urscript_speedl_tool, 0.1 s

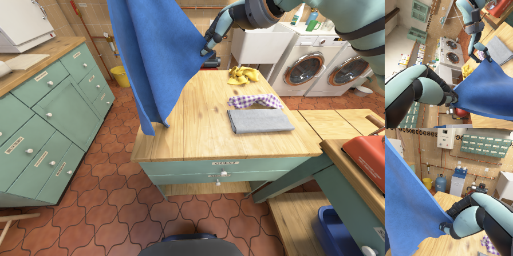R 28 109 321, -61 79 2, 0 -2 100, 0, tips 13 34 103, 18 46 105, 4 45 104. L -116 -56 312, -4 92 40, -89 15 -43, 0, tips 11 -35 105, 15 -36 103, 5 -40 106. Base. Head -3 34. Camera 1243, 1 77 64, 100 -1 0

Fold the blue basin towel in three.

speedl(in_tool([0.007, -0.047, -0.061, -0.02, -0.27, -0.02]), a=5) # right
rq_move(255) # right
set_thumb([0.000, 0.000, 0.000]) # right
set_index([0.000, 0.000, 0.000]) # right
set_middle([0.000, 0.000, 0.000]) # right
speedl(in_tool([0.031, 0.044, -0.004, -0.15, 0.17, -0.43]), a=5) # left
rq_move(255) # left
set_thumb([0.000, 0.000, 0.000]) # left
set_index([0.000, 0.000, 0.000]) # left
set_middle([0.000, 0.000, 0.000]) # left
set_base([0.000, 0.000, 0.00])
set_head([0.00, 0.00])
